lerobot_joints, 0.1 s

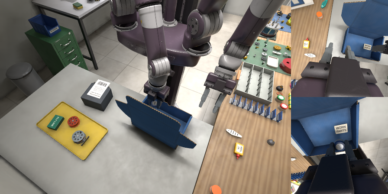R joints -51 27 44 79 -1 31 55, 312 121 125, 0 -1 -100, -6 -100 1, 33. L joints 57 11 26 148 -52 -38 -6, 280 329 210, 57 0 -82, 0 -100 0, 42. Torso joints 780. Base. Camera 684 276 710, -52 -29 -80, -48 88 0
{"right_j1.pos": -50.9, "right_j2.pos": 26.8, "right_j3.pos": 43.7, "right_j4.pos": 78.9, "right_j5.pos": -0.5, "right_j6.pos": 31.1, "right_j7.pos": 54.8, "right_grip.pos": 35, "left_j1.pos": 56.6, "left_j2.pos": 10.9, "left_j3.pos": 25.6, "left_j4.pos": 147.9, "left_j5.pos": -51.7, "left_j6.pos": -37.6, "left_j7.pos": -6.1, "left_grip.pos": 45, "t1.pos": 779.7, "forward.pos": 0.0, "left.pos": 0.0, "turn_left.pos": 0.0}

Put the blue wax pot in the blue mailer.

{"right_j1.pos": -53.8, "right_j2.pos": 36.1, "right_j3.pos": 40.7, "right_j4.pos": 70.5, "right_j5.pos": 0.2, "right_j6.pos": 32.8, "right_j7.pos": 57.1, "right_grip.pos": 1, "left_j1.pos": 56.5, "left_j2.pos": 10.9, "left_j3.pos": 25.6, "left_j4.pos": 147.9, "left_j5.pos": -51.7, "left_j6.pos": -37.6, "left_j7.pos": -6.0, "left_grip.pos": 45, "t1.pos": 779.6, "forward.pos": 0.0, "left.pos": 0.0, "turn_left.pos": 0.0}
